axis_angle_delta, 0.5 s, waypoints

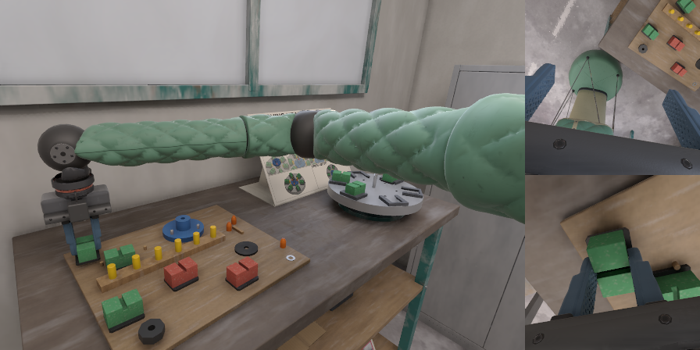R 833 -245 43, 0 0 -100, -51 -86 0, 32. L 638 -24 532, 0 0 -100, 0 -100 0, 110. Camera 272 71 401, 42 -84 -33, -89 -46 4

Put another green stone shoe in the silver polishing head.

right position: -5.0 -6.8 5.0; rotation: -0.05 -0.03 -1.00 1.0; gripper: 2.0
left position: -0.1 -0.1 0.0; rotation: -0.73 -0.68 -0.09 0.1
